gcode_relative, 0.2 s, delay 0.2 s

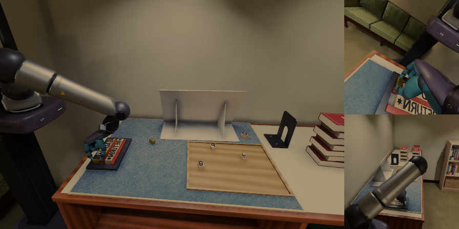R 447 -137 55, -1 -17 -98, -100 0 0, 14, tips 15 26 124, 15 65 125, 7 45 63, -10 42 56, -22 42 51. Base. Camera 825 -684 544, -9 89 -44, 100 10 -1

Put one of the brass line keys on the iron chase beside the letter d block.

G91 G1 X0.0 Y0.0 Z0.0 A0.0 B0.0 C0.0 S0.0
M100 (thumb) -0.3 -11.5 3.0
M100 (index) -1.3 10.0 3.3
M100 (ring) 0.2 -0.2 -1.0
